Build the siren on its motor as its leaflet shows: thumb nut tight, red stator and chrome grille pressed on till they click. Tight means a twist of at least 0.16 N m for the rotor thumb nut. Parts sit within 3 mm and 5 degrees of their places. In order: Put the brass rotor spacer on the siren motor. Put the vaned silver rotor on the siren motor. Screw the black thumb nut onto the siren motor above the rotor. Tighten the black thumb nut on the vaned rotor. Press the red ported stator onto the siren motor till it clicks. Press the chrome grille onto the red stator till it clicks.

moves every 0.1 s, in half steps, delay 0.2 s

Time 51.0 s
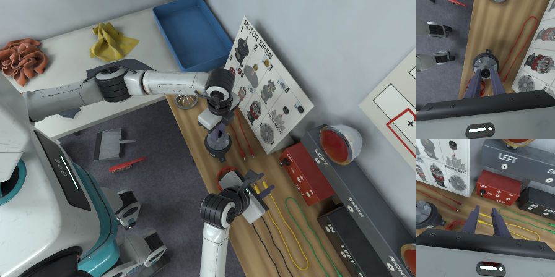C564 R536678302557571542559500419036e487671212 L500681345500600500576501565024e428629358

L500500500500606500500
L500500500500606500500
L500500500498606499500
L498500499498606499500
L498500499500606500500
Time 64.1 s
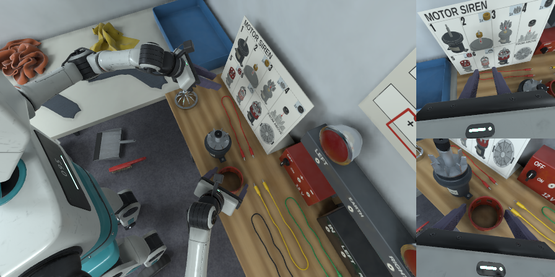C564 R512708314534574557586500448112e476679204 L499665389566571525535500406038e389648394

hold
R500500500
R502500501500500500460
R500500500500500500460
R500500500500500500460
hold
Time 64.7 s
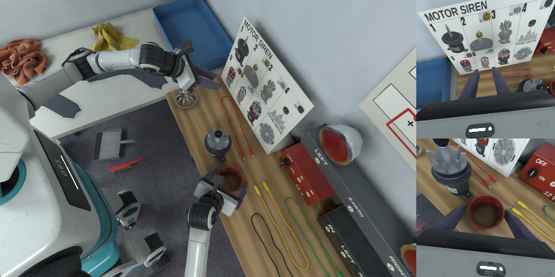C564 R511709314535574557586500448112e476679204 L499665389566571525535500406038e389648394

R500500500500500500460
R500500500500500500490
R500496500500500500490
R500472500500500500490
R500442500
R499418502
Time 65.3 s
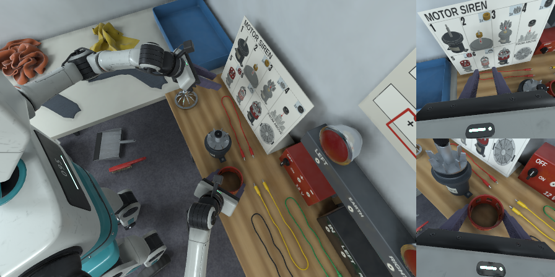C564 R511708314535574557586500448093e477678204 L499666389566571525535500406038e389648394

R500404504
R496402516
R491410527500502500500
R490432529
R492454525
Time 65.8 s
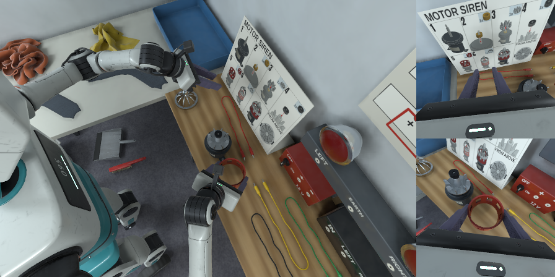C564 R511684316535574557585500448093e487673215 L499665389566571525535500406038e389648394

R494470521 L500500500
R493478523500502500500
R487472545e517482560
R478464567500502500500e531458572
R474476583500504500500e528454579
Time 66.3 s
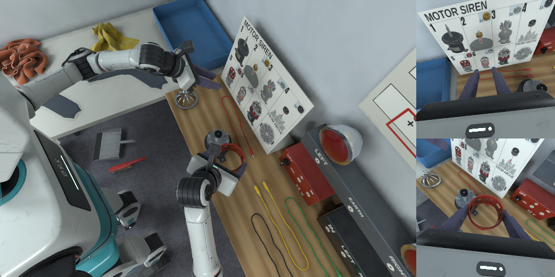C564 R509674323536575556585500447093e492669229 L499665389566571525535500406038e389648394

R472490587502504501500e514462579
R476498575e507470562
R482502554e501482543
R491502527
hold
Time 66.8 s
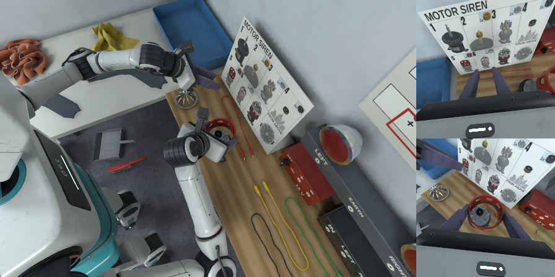C564 R502669344537575555583500444093e496660248 L499666389566571525535500406038e389648394

R499498502500500500500
hold
R500500500
hold
hold
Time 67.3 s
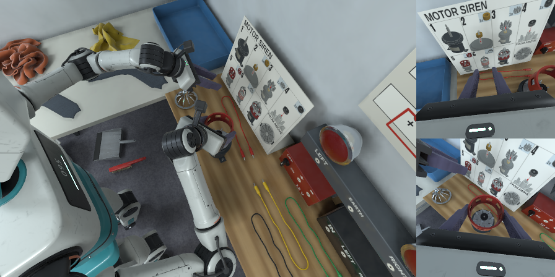C564 R501670347537575555583500444093e496660249 L499666389566571525535500406038e389648394

R498514499
R499528497
R501536498503502499500
R500540500
R498544499500500500500
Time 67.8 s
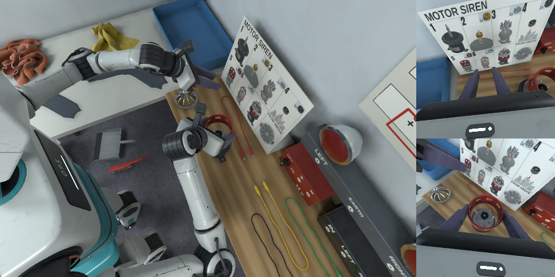C564 R502674346537575555583500444093e495662246 L499666389566571525535500406038e389648394

R500544500
R500540500
R500536500
R500532500
R498526499
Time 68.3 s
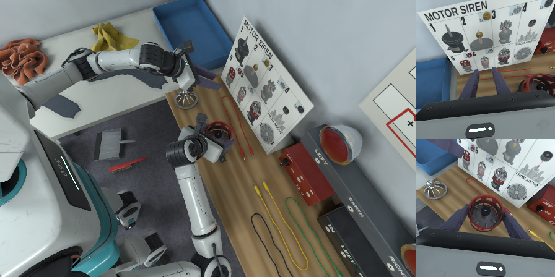C564 R501685346538574555583500444093e493667242 L499666389566571525535500406038e389648394

R498520499
R501518498
hold
hold
hold
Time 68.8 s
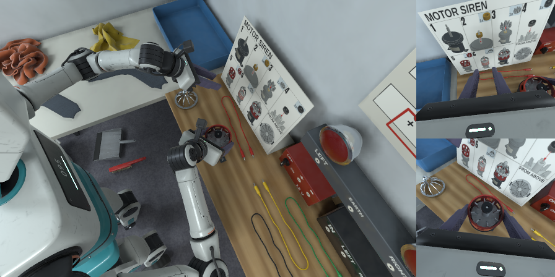C564 R501690346538573556583500444093e492669241 L499665389566571525535500406038e389648394

R499508497
R499500497
R499498497
hold
hold
hold
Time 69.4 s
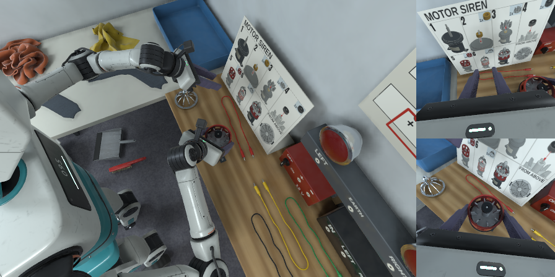C564 R501690346538574556583500444093e492669241 L499666389566571525535500406038e389649394

R501500498
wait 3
R501500498499500502515 L479510512500496500508
L455522522499494502500
L435532532499492502500
L426542537500488500500
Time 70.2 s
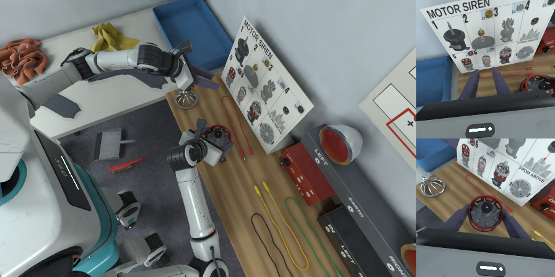C564 R501690346538574556583500444093e492669241 L494668391565571526537500407046e385650396

L422550539500484500500
R498496499 L424554540499484502500
R493472492 L430556537499484502500
R489446481 L442556531499486502500
R496434476 L462552519
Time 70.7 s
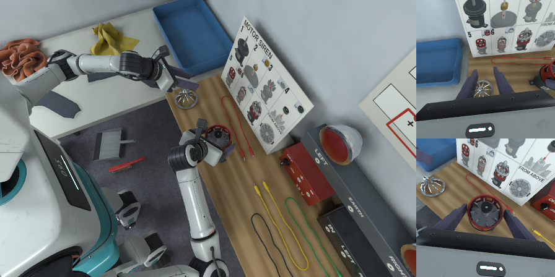C564 R501687345537574556583500444108e492668241 L474681402561571534549500413046e364655399

R506438474 L482546509
R510458480 L494528504
R513474482
R529474468
R547472450 L501500498
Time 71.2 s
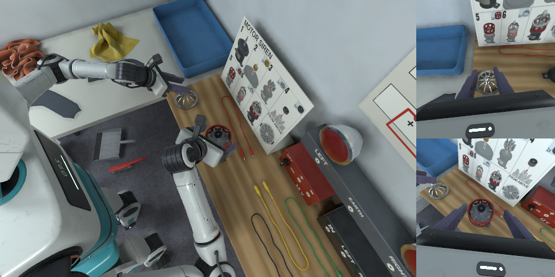C564 R502674339537574556583500444108e496662240 L468691405560572536552500415046e357658398

R562476435
R570482423
R574484419
R572486422
R558490437
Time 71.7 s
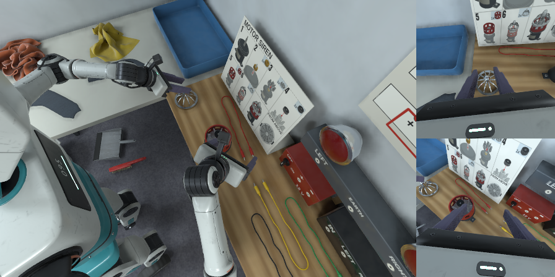C564 R519667321537574556583500444108e498657219 L469691404560572536552500414046e357658398

R543492454
R523496476
R508498493
hold
hold
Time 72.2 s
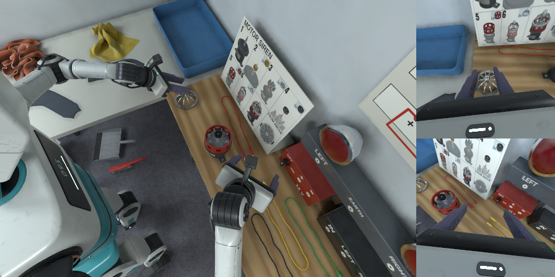C564 R528665310537574556583500444108e497653208 L469691405560572536552500415046e357658398

L500522500500498500500
L500544500
L500546500
R500500500 L500534500
L500520500
hold
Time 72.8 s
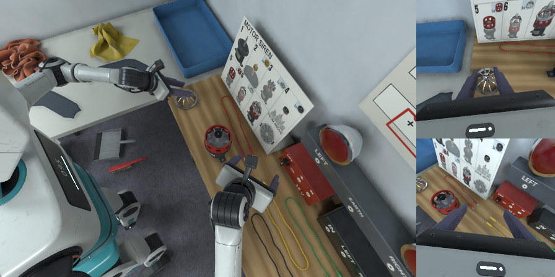C564 R528665310537574556583500444108e497653208 L469699405559572536553500415046e356661396

hold
hold
L500500500500500500460
L500500500500500500460
L500500500500500500460
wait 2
L500500500500500500477
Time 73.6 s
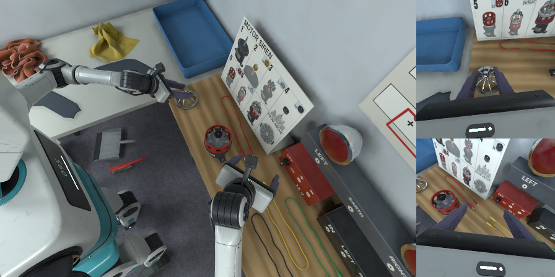C564 R528665310537574556583500444108e497653208 L469700405559572537553500415034e356661396

hold
hold
L501486498
L503460495
L507444486500504500500
L514442476502510501500
